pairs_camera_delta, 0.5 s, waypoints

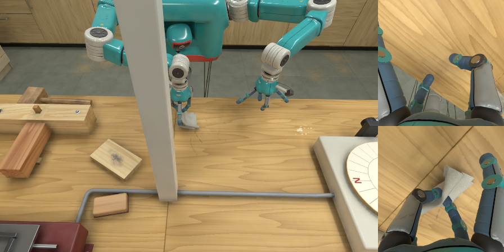R -34 -68 1010, 0 65 76, 100 4 -3, 1, tips 0 -6 123, 75 0 122, 0 8 123, -75 0 122. L 286 -90 952, 1 65 76, 0 76 -65, 39, tips 0 26 123, 96 0 108, 0 -26 123, -92 0 112. Camera 1642, 0 -65 -76

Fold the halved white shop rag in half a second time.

R: position x=-41 y=+30 z=+38 rotation rx=+0.1 ry=-0.1 rz=+0.0 grip=-1 thumb thumb_x=+0 thumb_y=+14 thumb_z=-8 index index_x=+0 index_y=+0 index_z=+0 middle middle_x=+0 middle_y=-20 middle_z=-13 ring ring_x=-1 ring_y=+0 ring_z=+0 | L: position x=+0 y=+0 z=+0 grip=-1 thumb thumb_x=+0 thumb_y=+0 thumb_z=+0 index index_x=+0 index_y=+0 index_z=+0 middle middle_x=+0 middle_y=-1 middle_z=+0 ring ring_x=-4 ring_y=+0 ring_z=-3
